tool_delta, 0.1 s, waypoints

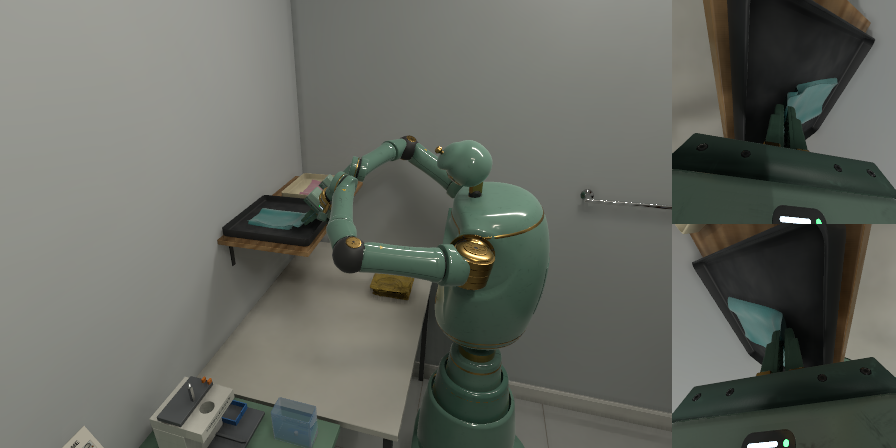R -88 592 1365, -71 70 4, 68 71 -21, 5. L -119 590 1266, -61 70 38, -68 -71 21, 4. Base. Camera 1010, -1 43 90, 100 3 0

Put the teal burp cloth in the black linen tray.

R500503500499500501501 L500497500502500500501 B500501500
